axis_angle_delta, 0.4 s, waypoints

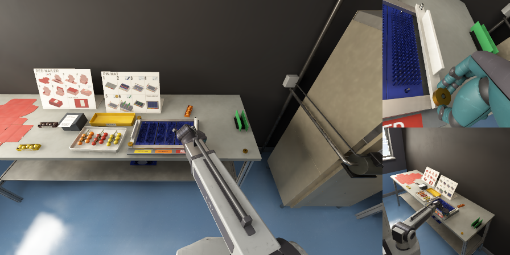R 643 157 66, 0 0 -100, 79 -61 0, 20, tips 8 30 121, 25 64 123, 7 65 122, -8 29 73, -17 28 67. Base. Head 1 46. Camera 35 174 832, 70 2 -72, 3 -100 0

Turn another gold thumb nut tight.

position: 0.0 0.0 0.0; rotation: 0.00 0.02 -1.00 22.9; gripper: 0.2; thumb: 0.9 2.2 -0.8; index: -0.3 -1.4 -0.4; middle: -0.1 -1.1 -0.4; ring: -0.1 0.0 -0.3; little: 0.1 0.1 0.5
base: 0.0 0.0 0.0
head: 0.1 0.0
